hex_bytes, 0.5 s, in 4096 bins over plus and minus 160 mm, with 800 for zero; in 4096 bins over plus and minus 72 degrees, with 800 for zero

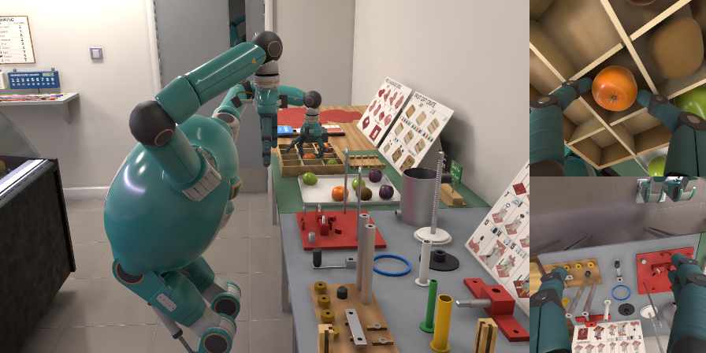R 2 321 1099, 0 100 0, 5 0 100, 126, tips 0 -75 146, 12 74 147, -12 74 147. L 173 585 1896, -3 100 1, 83 3 -55, 86, tips 0 32 142, 12 -39 149, -12 -103 128. Base. Camera 629, -1 33 94, 100 2 0

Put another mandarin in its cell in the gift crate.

8008008008008008000008008008008008008008008008008008046268008008004D680080E80D800858808800800800800800800
